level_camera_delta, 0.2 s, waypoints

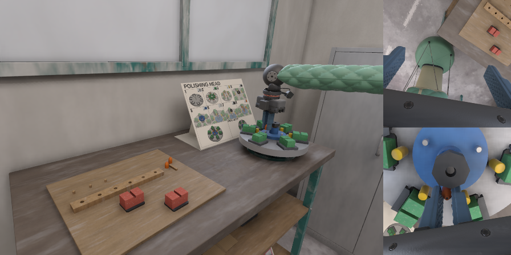R 325 288 859, 1 100 0, 49 0 -87, 13. L -282 -130 251, 0 100 0, 46 0 89, 110. Camera 401, 1 33 94, 100 -4 0

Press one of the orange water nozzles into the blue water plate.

R499508499500500500493 L500500500
